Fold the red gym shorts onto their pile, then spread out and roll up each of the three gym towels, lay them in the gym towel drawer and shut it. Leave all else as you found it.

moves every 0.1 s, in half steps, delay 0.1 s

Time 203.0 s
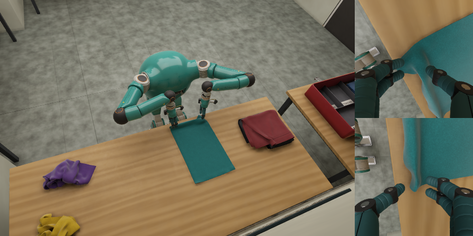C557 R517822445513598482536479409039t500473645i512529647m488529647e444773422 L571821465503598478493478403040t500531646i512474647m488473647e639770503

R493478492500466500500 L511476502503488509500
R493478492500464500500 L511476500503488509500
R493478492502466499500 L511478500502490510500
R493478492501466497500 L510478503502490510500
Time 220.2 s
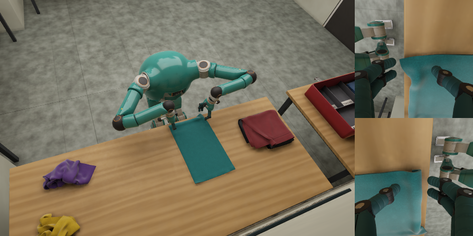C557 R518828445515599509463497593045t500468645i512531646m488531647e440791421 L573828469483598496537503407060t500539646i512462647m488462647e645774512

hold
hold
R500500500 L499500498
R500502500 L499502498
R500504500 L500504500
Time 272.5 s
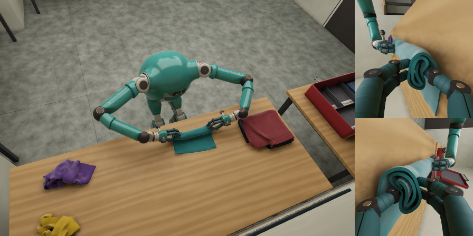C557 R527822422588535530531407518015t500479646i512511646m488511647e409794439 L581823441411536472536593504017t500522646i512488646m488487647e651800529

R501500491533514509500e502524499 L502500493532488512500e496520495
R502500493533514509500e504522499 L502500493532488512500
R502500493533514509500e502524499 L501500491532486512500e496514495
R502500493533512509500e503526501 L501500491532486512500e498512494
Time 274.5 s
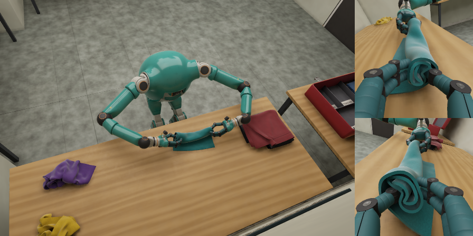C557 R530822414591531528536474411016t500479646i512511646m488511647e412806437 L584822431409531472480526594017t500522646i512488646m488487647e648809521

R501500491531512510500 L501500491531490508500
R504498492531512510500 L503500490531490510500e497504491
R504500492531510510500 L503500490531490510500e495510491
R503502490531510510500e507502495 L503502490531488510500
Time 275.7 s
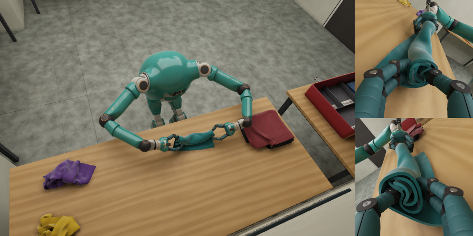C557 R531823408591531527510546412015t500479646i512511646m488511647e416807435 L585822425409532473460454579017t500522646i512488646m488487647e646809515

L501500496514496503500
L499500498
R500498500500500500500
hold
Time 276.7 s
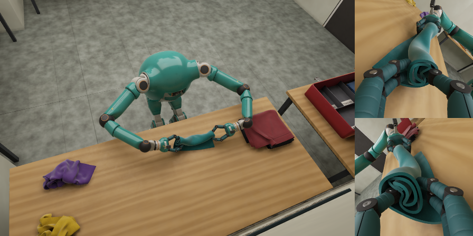C557 R531823408591531527504558418015t500479646i512511646m488511647e416806434 L585822424409532473459443571017t500522646i512488646m488487647e646808514

R504502492534514513500 L503500490535486509500e495508493
R504500492532514512500 L501502491534486507500
R504500492532514512500 L503502490534488507500
R501502491532514512500 L502500489532488507500
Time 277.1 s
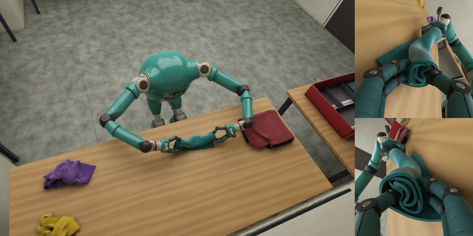C557 R532823406591534525490576436015t500479646i512511646m488511647e417805433 L586823422410534473457424549017t500522646i512488646m488487647e645809512

R501502491534514511500 L501502491534486507500
R504500492532514512500 L503500490534486507500
R504500492533512514500 L505500490532486507500
R504502492533512514500 L503502490533488509500
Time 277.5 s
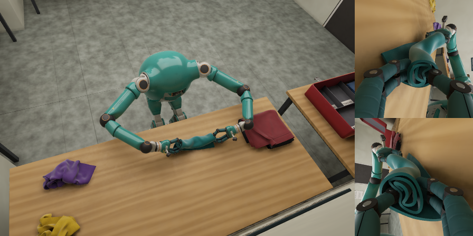C557 R533824404590536524477588458015t500479646i512511646m488511647e418802432 L587823419411536473458412523017t500522646i512488646m488487647e645806510

R504502492532514512500 L503500490535488509500e493500488
R503502490532514512500 L501500491534488507500e493500488
R503500490532514512500 L501502491534486507500
R504500492534514513500e509504495 L503502490534486507500
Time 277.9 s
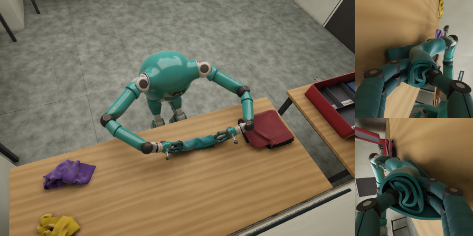C557 R533824402589538524465592483015t500479646i512511646m488511647e420800431 L587823417411537474462407496017t500522646i512488646m488487647e643806507

R504502492533514514500 L503500490532488507500
R504504492533516514500 L502502489534486505500
R504502492530518513500 L502504489533484503500
R502504493529518515500 L503504490533484503500
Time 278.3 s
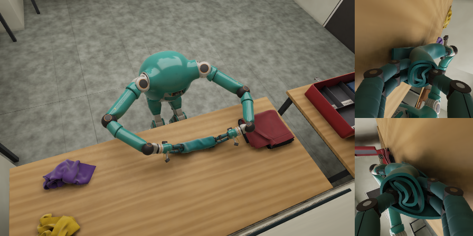C557 R534824401588541525456589511015t500479646i512511646m488511647e422799430 L588823415412540475468410469017t500522646i512488646m488487647e642804505

R502506493529518515500 L503504490533484503500
R503504490529518515500 L501504491532484501500
R503504490529518515500 L501504491532484501500
R504504492529518515500 L503504490533482503500
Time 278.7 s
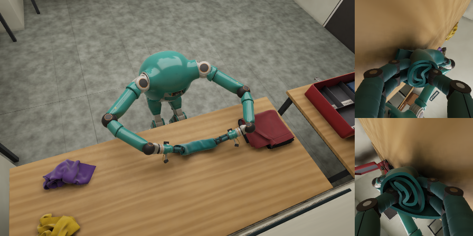C557 R535825399587545522450579536015t500479646i512511646m488511647e423796429 L588825413414544475475421444017t500521646i512488646m488487647e642801503

R502504493531518514500 L503504490533482503500
R502504493531518514500 L500504489533484503500
R504504492529518515500e512480493 L500506489534486500500e489480483
R503504490529518515500 L502504489534484500500e489480483
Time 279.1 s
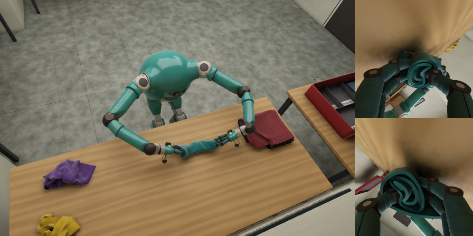C557 R535826397584549521449562559015t500479646i512511646m488511647e425794428 L589826411416549476485437424017t500521646i512488646m488487647e640798500

R501502491528516513500 L503502490530484502500e491486488
R501502496518510508500 L501502496518490502500e495494493
hold
hold
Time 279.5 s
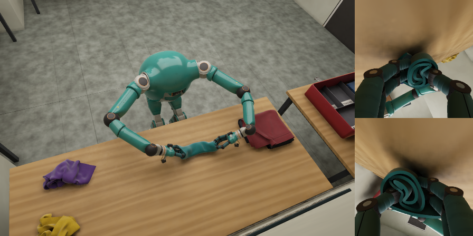C557 R536827396582553522451545575015t500479646i512511646m488511647e427791426 L589826409418553478494454411017t500521646i512488646m488487647e639795497

hold
R500500500496498499500i500501501m500499500 L500502500497502499500i500500501m500500499
R499500498493494498500t500499500i500506501m500505500 L499502498495504498500t500501500i500496501m500496500
R499500498493494498500t500497500i500510500m500510500 L499502498493506498500t500503500i500491500m500491500
R499502498493494498500i500511500m500512500 L500502500493506498500i500490499m500490500
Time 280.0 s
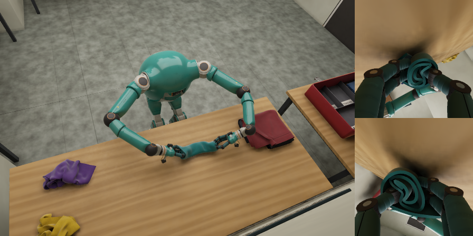C557 R536827396582553522450547573016t500479646i512513647m488512647e427791426 L589827409418553478493453412018t500522646i512487647m488487647e638795497

R498502501491494499500t500497500m500510500 L502504499493506498500m500492500
R498500501491496499500m500505500 L502502499493506498500
R493498498493496498500t500499500 L504498501493504498500i500498500m500498500
R488496496495496498500 L511496502495504498500
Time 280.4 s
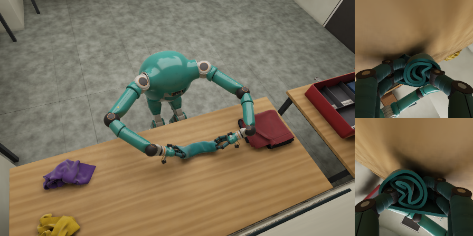C557 R535827395581554522448552568030t500475646i512523647m488523647e427791426 L589827409418553479488448415030t500524646i512478646m488477647e638796496

R486494497495496498500 L514496503495504498500
R486494497495496498500 L514494503494504500500
R486496497493496498500 L514494503494504500500
R487496494493496498500 L514494503495504498500
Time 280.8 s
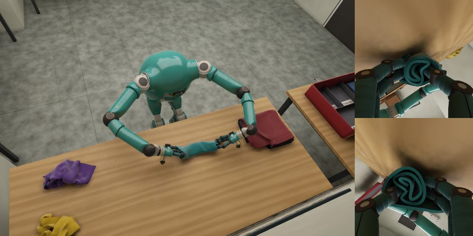C557 R532826395582553522447555564031t500475646i512523647m488524647e425791427 L592826409418553479485445418030t500524646i512477646m488476647e638796497

R488494496495496498500e496490501 L514494503495504498500
R486492497496496499500e491492505 L514494503495502498500
R482488496494496500500e491488505 L517488505494504496500
R479482495492496501500e491486505 L519480506494506496500
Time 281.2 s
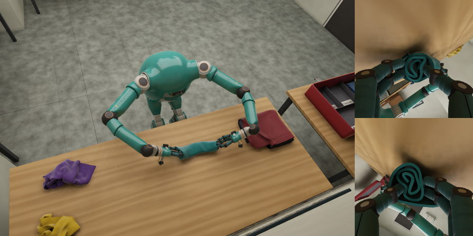C557 R530825394582553522445559560031t500475646i512524647m488524647e424790428 L595825410418553479483442421030t500524646i512477646m488476647e639796497

R479478495491496503500e491488505 L521478505494506494500
R479476495491494503500e493486505 L523478505494504494500
R478476493492494503500e495486504 L524478506494504494500
R478480493492496503500 L521478505494504494500
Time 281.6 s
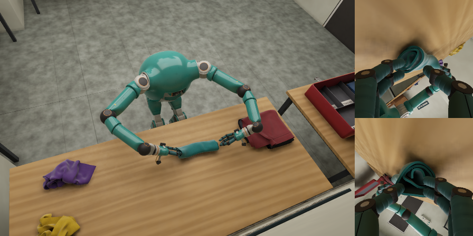C557 R525821393580556521442562554031t500475646i512523647m488524647e422787429 L599821411419556480477439424031t500524646i512477646m488476647e639793498

R486490497 L511488502
L503496501499502498500
hold
hold
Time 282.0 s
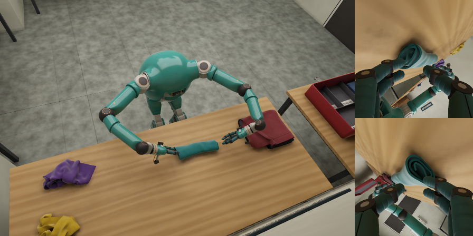C557 R522818392579558521441563551031t500475646i512523647m488524647e421785430 L602818412421557480474437427031t500524646i512477646m488476647e639791498

R502488506473476497500t500496500i500504500m500504500 L498488507477522489500t500504499i500496500m500496500
R503476514447454496500t500491500i500510500m500509500 L495476515452544479500t500510499i500490500m500491500
R504472518439448495500i500509500 L493472517444552474500t500509500m500491500
R504472518439448495500 L495474517444552474500e503480503
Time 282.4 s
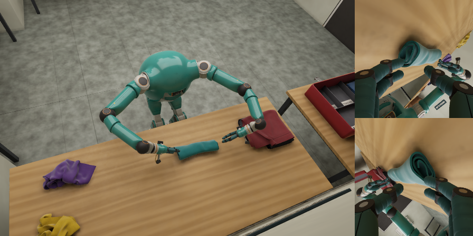C557 R522816393576561523435571527038t500472646i512527647m488527647e422785430 L602815414422560482458429444037t500528645i512474646m488473647e639790498

R504474518437446495500 L495472517442554474500
R504474518437446495500e508486497 L493472517442554474500t500501500
R506472517439448495500 L493472517444552474500
R504474516440446494500 L492474518444554474500
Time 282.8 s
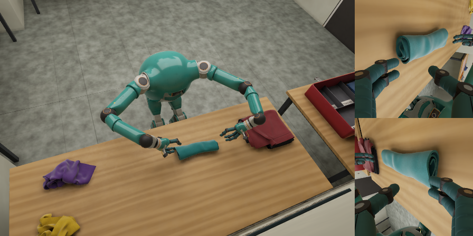C557 R523810397570568521440572466049t500466646i512533647m488532647e423783429 L601809417428568484431427499049t500534646i512467646m488467647e640786500

R504476516440440494500 L493476517446560475500
R504474516440432494500 L493476515447568477500
R504474516443428495500 L493474515447572477500
R504474516443428495500e522492490 L493474515446572475500
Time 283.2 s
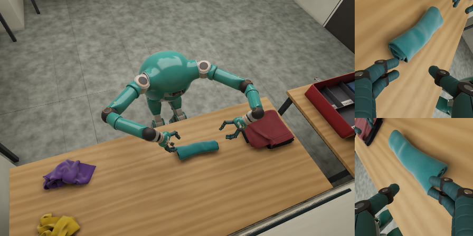C557 R523805400564575519470547417049t500466646i512533647m488533647e425782428 L599804421435574485433453557050t500534646i512467646m488467647e641785501

R504474518441428496500e519484493 L493474515448572474500
R502474518441428496500 L491474516449574476500
R502474518443428495500 L492474518449572476500e500484500
R504476518443426495500e517492494 L493474517447574477500
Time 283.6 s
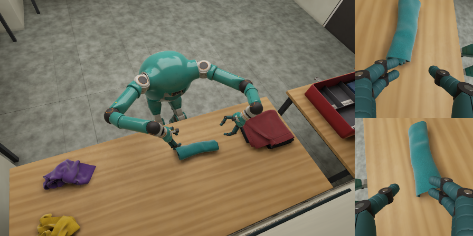C557 R524799403556581517522505403049t500466646i512533647m488533647e430780426 L598798425442581488472494596050t500534646i512467646m488467647e640783499

R504482518448422497500 L496480518451578477500
R504486516453420500500 L495488517458580479500
R505498515456418501500 L493498515463582479500
R505496515458418500500 L493494515462584478500
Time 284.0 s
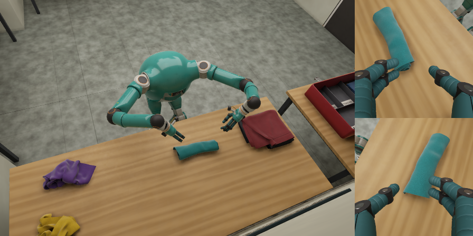C557 R525795407549586515571471436049t500466646i512533647m488533647e435779424 L597795429450586489530529591050t500534646i512467646m488467647e639781499

R504494518458418500500 L493494517462582478500e497484499
R502492518456418501500 L492492518462584478500e499480504
R504492518456418501500 L493492517463582479500e502474510
R504496518458416500500 L493496515465584479500e501480508
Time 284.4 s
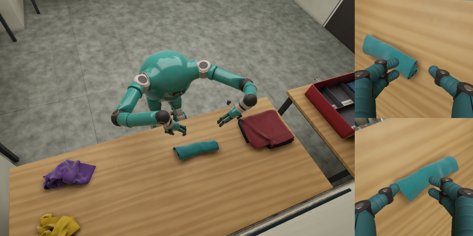C557 R525794411539591513592460500049t500466646i512533647m488533647e441778422 L596793433459591492580540545050t500534646i512467646m488467647e638779498

R504498518464414500500e521498494 L493496517468586482500e500480506
R504498516471414502500e518482498 L492498518475588484500e497480503
R504498516474412503500e519472500 L492498518477590485500e494472500
R504502516474410505500e516470503 L493502515479590484500e494474500
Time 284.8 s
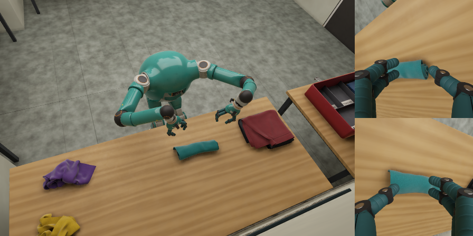C557 R526793414532594510570470564049t500466646i512533647m488533647e445777421 L594792436467594494593531478050t500534646i512467646m488467647e638774500

R504500516474410505500e512468504 L493498515477588485500e498482505
R504498518474410503500e514472503 L493498517477590483500e498478507
R504500518474412503500e512474504 L493500517479590482500e499480509
R504500516474416503500e511484502 L493500515479584484500
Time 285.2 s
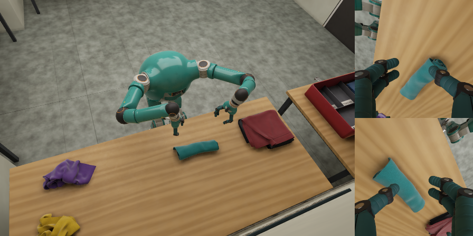C557 R527793418521597509514488598049t500466646i512533647m488533647e448771422 L593793440477597497560512421050t500534646i512467646m488467647e638769501

R502500510484448502500e511492500 L497500510488552491500
hold
R500500500500498500500 L500500500500502500500
hold
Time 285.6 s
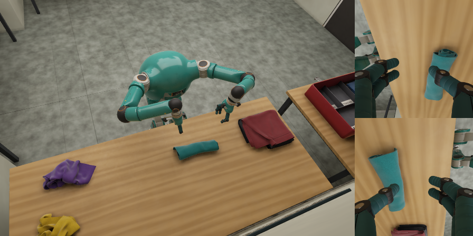C557 R527793420517598504474500597049t500466646i512533647m488533647e450768422 L592792442483598496524500403050t500534646i512467646m488467647e638768501

hold
B500499500
B501497499
B501494498
B501491497
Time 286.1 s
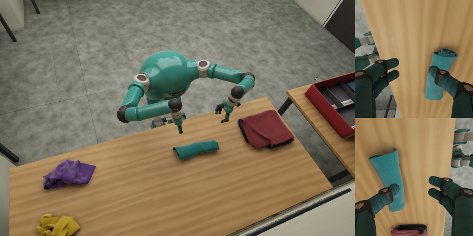C557 R527793420517598505475500597049t500466646i512533647m488533647e449768422 L592793442483598496524500403050t500534646i512467646m488467647e637768501

B501489496
L498500501 B501487495
B502484494
B502482494
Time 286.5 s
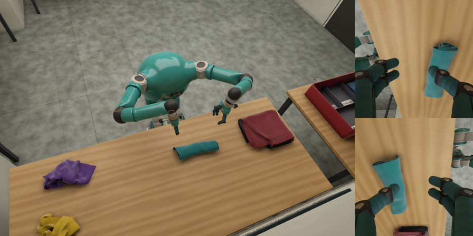C557 R521793418517598504476500597049t500466646i512533647m488533647e444768420 L587793439483598496523500403050t500534646i512467646m488467647e633768497

B502480493
B502478492
B503476491
B503474491
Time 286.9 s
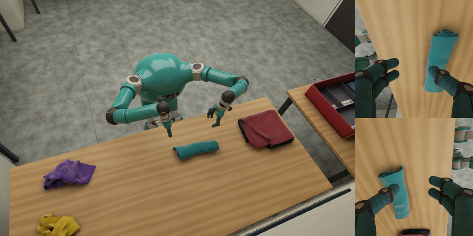C557 R511793414517598504478500598049t500466646i512533647m488533647e433768418 L577793433482598497521500402050t500534646i512467646m488467647e624768491

B503473490
B503471489
B503469489
B504467488
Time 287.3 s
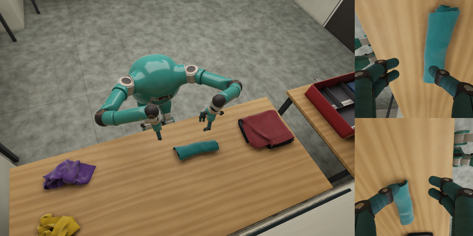C557 R496793408517598504481500598049t500466646i512533647m488533647e419768415 L563793425482598497518500402050t500534646i512467646m488467647e612768482

B504466488
B504465487
B504463487
B504463487
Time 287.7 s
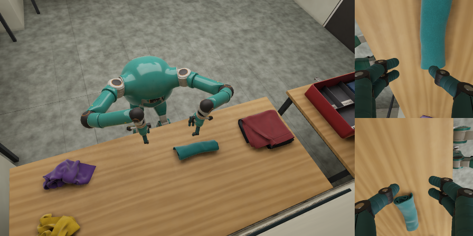C557 R478793401517598503484500599049t500466646i512533647m488533647e401768411 L545793416482598498514500401050t500534646i512467646m488467647e596768471

B504462486
B504461486
B504460486
B504460486
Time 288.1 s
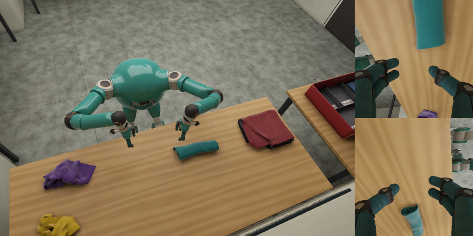C557 R457793395517598502489500599049t500466646i512533647m488533647e381768408 L525793407482598499510500401050t500534646i512467646m488467647e578768459

B504460485
B504460485
B504460486
B504460486
